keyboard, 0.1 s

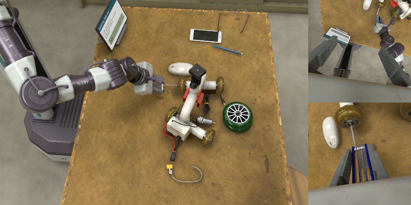R 0 1048 685, 53 81 24, -2 30 -95, 36. L -49 605 827, 0 100 0, -9 0 -100, 104. Camera 1896, -2 86 50, 100 2 0

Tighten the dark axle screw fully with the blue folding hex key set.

R> f1 s1 i6 x36
